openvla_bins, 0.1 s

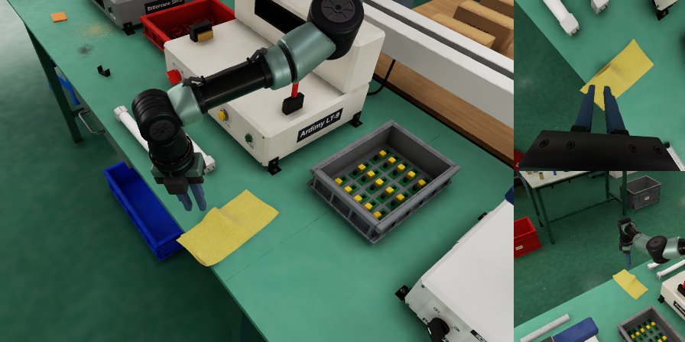R -119 64 751, 10 58 81, 99 -2 -11, 16. Camera 696, 5 -66 -75

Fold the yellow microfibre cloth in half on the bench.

133 129 136 125 123 130 0
